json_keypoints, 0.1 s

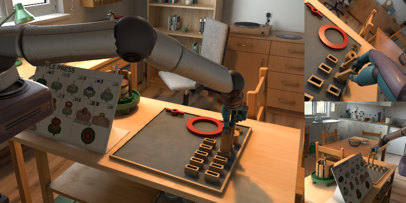R 529 -499 129, 0 0 -100, 100 -1 0, 7, tips 15 35 126, 24 57 126, 7 58 126, -10 41 66, -21 39 60. Base. Camera -425 -663 651, 82 39 -41, 43 -90 1
{"arm": {"points": [529.4, -498.8, 249.4, 515.8, -498.8, 129.4, 543.0, -499.2, 129.4], "thumb": [14.7, 35.2, 125.5], "index": [24.2, 57.2, 126.3], "middle": [6.6, 57.5, 126.0], "ring": [-10.3, 40.7, 65.6], "little": [-21.2, 39.2, 59.7]}, "base": [0.0, 0.0, 0.000]}

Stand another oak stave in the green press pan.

{"arm": {"points": [529.1, -498.7, 252.2, 519.1, -498.7, 132.2, 539.1, -499.0, 132.2], "thumb": [14.7, 39.2, 123.3], "index": [23.1, 55.5, 125.1], "middle": [6.6, 56.8, 124.8], "ring": [-10.4, 40.7, 65.5], "little": [-21.7, 39.2, 59.2]}, "base": [-0.1, -0.1, 0.000]}
